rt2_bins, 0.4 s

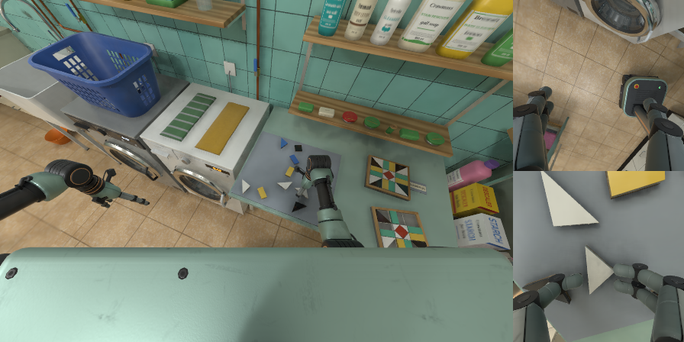R 458 -229 29, 0 0 -100, 74 -67 0, 38, tips 0 -28 130, 12 27 131, -12 27 131. L 346 512 156, 0 0 -100, 0 -100 0, 126, tips 0 75 145, 12 -74 147, -12 -74 147. Base. Camera 120 2 801, 50 0 -87, 0 -100 0

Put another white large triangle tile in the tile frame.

0 128 128 126 128 128 128 178 128 128 128 128 128 128 128 128 128 128 128 128 128 128 128 0 128 128 128 128 128 128 128 128 128 128 128 128
